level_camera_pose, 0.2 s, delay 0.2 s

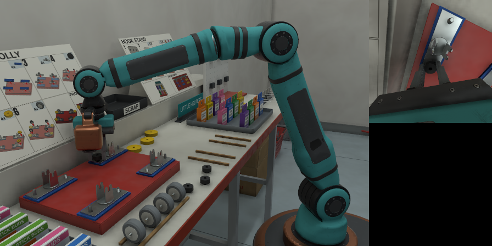R -269 393 943, 0 100 -1, 99 0 12, 28. Base. Camera 447, -1 30 95, 100 2 0
R433598486500600499599500512028 B500500500

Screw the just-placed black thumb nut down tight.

R433598486500600499589500454042
